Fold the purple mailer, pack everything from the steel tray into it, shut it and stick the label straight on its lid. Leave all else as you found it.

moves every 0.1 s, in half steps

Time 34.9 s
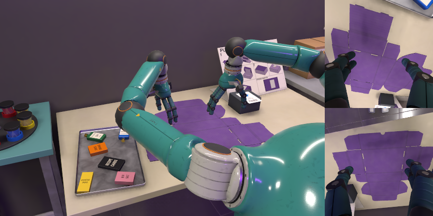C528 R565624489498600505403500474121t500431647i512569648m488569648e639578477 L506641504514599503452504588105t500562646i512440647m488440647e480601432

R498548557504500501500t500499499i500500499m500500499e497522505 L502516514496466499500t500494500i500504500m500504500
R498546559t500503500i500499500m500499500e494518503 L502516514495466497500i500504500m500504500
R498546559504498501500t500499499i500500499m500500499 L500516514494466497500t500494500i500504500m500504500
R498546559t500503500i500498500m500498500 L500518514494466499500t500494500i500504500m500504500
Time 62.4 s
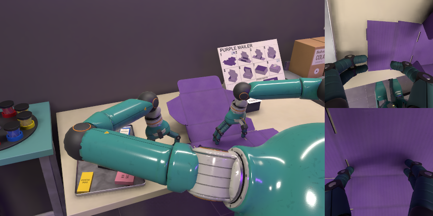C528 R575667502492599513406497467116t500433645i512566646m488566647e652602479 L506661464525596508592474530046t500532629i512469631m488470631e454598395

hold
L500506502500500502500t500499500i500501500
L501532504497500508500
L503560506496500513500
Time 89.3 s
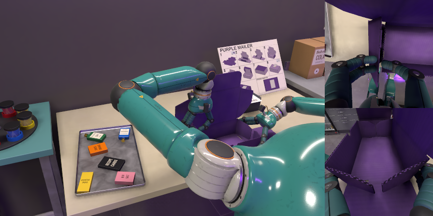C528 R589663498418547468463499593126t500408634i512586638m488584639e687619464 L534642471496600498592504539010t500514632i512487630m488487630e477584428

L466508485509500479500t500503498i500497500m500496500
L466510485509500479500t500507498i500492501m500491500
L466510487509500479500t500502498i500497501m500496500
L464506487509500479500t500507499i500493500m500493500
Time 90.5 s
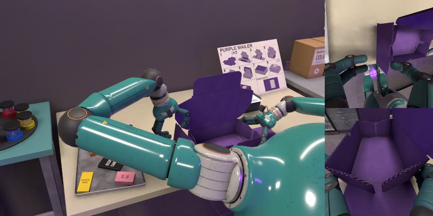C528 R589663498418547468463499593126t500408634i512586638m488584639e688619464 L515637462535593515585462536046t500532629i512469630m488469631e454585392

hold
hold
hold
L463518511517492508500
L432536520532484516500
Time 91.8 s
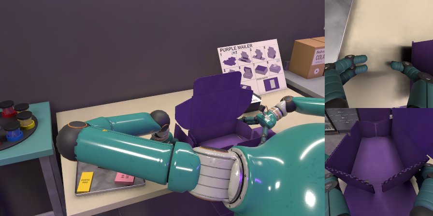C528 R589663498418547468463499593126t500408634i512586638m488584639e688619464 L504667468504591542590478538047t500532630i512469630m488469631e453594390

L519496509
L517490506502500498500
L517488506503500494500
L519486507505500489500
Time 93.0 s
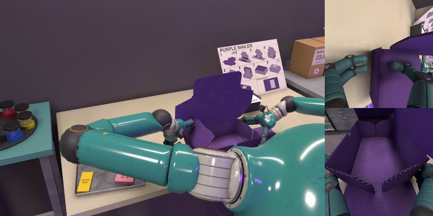C528 R589663498418547468463499593126t500408634i512586638m488584639e688619464 L526654481539568562569434529046t500532629i512469630m488469630e453598392

L546502524506498485500i500502500m500501500
L543506520503500495500t500496500i500504500m500504500
L536512515499500508500t500498500i500502500m500502500
L530512512492500517500t500497499i500502499m500503499
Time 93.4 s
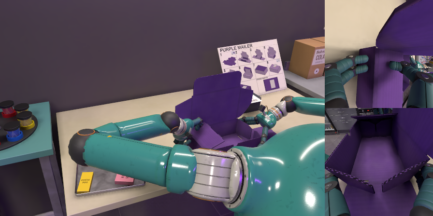C528 R589663498418547468463499593126t500408634i512586638m488584639e688619464 L535655485542565564566430528041t500529629i512471630m488470630e456605399

L521516509488500528500t500497499
L515520504487500534500m500504500
L512524498489496540500
L510528497494492541500t500500501
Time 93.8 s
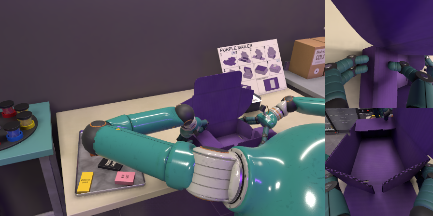C528 R590663499418547468464499593126t500408634i512587638m488584639e688619464 L537658486524578558580450533039t500527627i512472630m488470630e462605411

L503526494496492543500e541500559
L499522492496494543500
L495516491498496541500
L492518489499496538500t500498500i500501500
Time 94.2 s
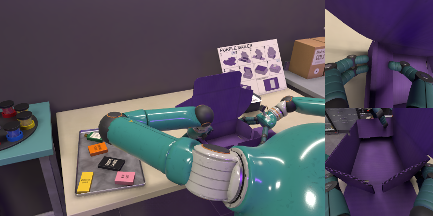C528 R589663498418547468463499593126t500408634i512586638m488584639e688619464 L537662485498582557590477537039t500528628i512472630m488472630e470605422

L490514489503496534500t500497500
L489510491504496528500
L491508493502498518500i500501500m500501500
L495506495503498510500t500497500i500502500
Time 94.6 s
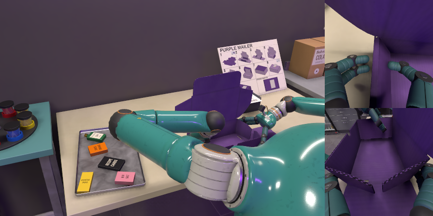C528 R589663498418547468463499593126t500408634i512586638m488584639e687619464 L535664483481578559592493538036t500526629i512473630m488474630e476606428

L497504496503498506500t500497499m500502500
Rt500504503i500497502m500497502 L497506496503500506500t500496499i500502500m500502500
Rt500501501i500499501m500499501 Lt500496499i500503500m500503500
Rt500499499i500501499m500501499 L498504498503500504500t500495499m500503500
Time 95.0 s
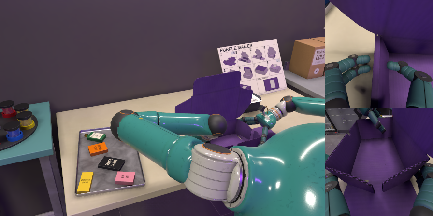C528 R589663498418547468463499593126t500408634i512587638m488585639e687619464 L534665483478576561592496539032t500524628i512476629m488476630e476607428

Rt500498498i500502498m500502498 L498504498505500503500t500495498i500503499m500503499
Rt500501500i500499500m500499500 L498504498505500503500t500495498i500503499m500504499
Rt500500499i500501500m500501500 Lt500495499i500504499m500504499
Rt500498498i500503499m500503498 Lt500495499i500504499m500504499
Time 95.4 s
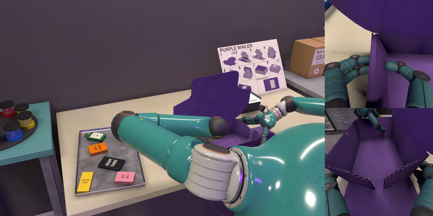C528 R589663498418547468463499593126t500406632i512589636m488586638e688619464 L534666483476574563592497539025t500520627i512478629m488479629e477608428

Rt500497498 Lt500495498i500505499m500505499
Rt500497498 Lt500494498i500505499m500505499
L502498500503500494500t500494498i500505499m500506499
L500498500505500489500t500494498i500505499m500506498
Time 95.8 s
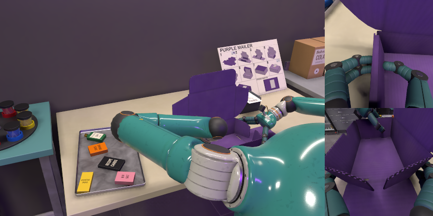C528 R589663498418547468463499593126t500403630i512592635m488589636e688619464 L534666482478574563592495539017t500516627i512482628m488482629e476608428

L500500500506500487500t500494498i500506499m500507498
Rt500501501 L500500502506500485500t500494498i500506499m500507498
Ri500498500 Lt500493497i500506498m500508497
Rt500502501i500498501 Lt500492496i500507498m500509497
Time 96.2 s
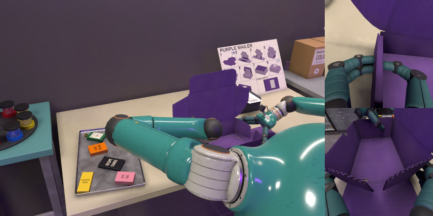C528 R589663498418547468463499593126t500402630i512592634m488589636e688619464 L534665483484574566591485538013t500514628i512485629m488483629e473609425

L502502500495500511500t500491495m500510496
Rt500502502i500498501 L502504500491500521500t500490495i500508497m500511496
Rt500502502 L502504500492500517500i500509496
Ri500497502 Lt500489494i500510495m500511495
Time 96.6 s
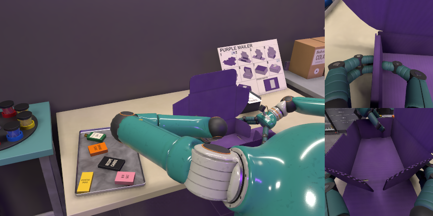C528 R589663498418547468463499593126t500403630i512591635m488589636e688619464 L534665483477574563592496539013t500513628i512484630m488484630e477608428

Rt500503502 Li500511495m500512495
hold
R498500500t500503502i500497502
Rt500503502 Lt500494497i500506497m500506497
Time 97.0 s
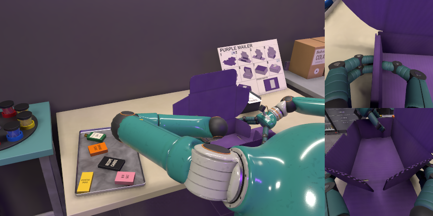C528 R589663498418547468463499593126t500403630i512592635m488589636e688619464 L534665483477574563592496539012t500513628i512484630m488484630e477608428

L500502500t500501500i500499500m500499500
Rt500503502 Lt500502500i500498500m500498500
Ri500496503
Rt500503502 Lt500499500i500502499m500502499
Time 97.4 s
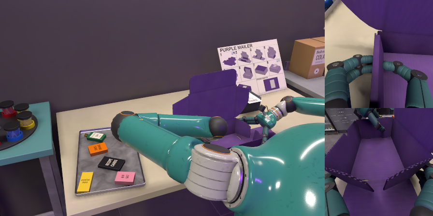C528 R589663498418547468463499593126t500404631i512592635m488589636e688619464 L534665483477574562592497539017t500516628i512482630m488482630e477608428

Lt500492497i500508497m500508497
Rt500503502 Lt500487493i500512494m500513494
Ri500496503 Lt500487492i500513494m500513494
Lt500486492i500513494m500513494
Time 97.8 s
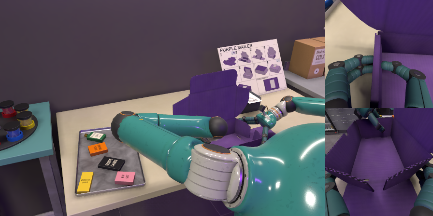C528 R589663498418547468463499593126t500405631i512592635m488589636e688619464 L534666483476575562592497539010t500512627i512485629m488485630e477608428

Ri500495503 L502500500503500494500
L502498500507500489500t500490494i500511495m500512495
L502498500506500485500t500489494i500512495
L502498502506500485500m500513494
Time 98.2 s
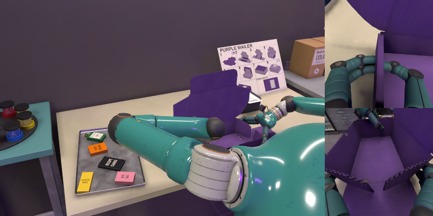C528 R589663498418547468463499593126t500404631i512591636m488589636e688619464 L534666482481574564592490539005t500509627i512487629m488486629e474609426

L502500502505500489500t500488492
L502500502502500498500
L502502502495500511500
Ri500495502 L504504501491500519500e528490530
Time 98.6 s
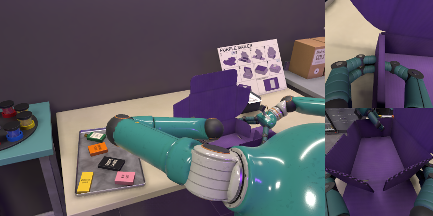C528 R589662498418547468463499593126t500404631i512591636m488589636e688619464 L534665482481574564592490539005t500509628i512488630m488486630e474609426

Rt500502502 L504504501494500515500
hold
hold
Rt500503503
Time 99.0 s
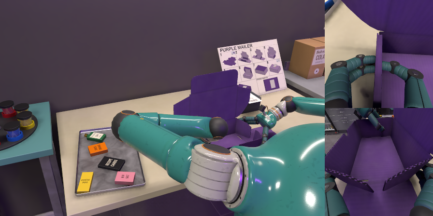C528 R589663498418547468463499593126t500403631i512589636m488589636e688619464 L534666482476574563592497539005t500509627i512487630m488487630e477608429

L502504500t500490493i500511494m500511494
Ri500497502 L502510500t500492494i500509495m500509495
L502518500t500493495i500508496m500508496
Ri500498502 L502526500t500494497i500507497m500507497
L502532500t500495498i500506498m500506498
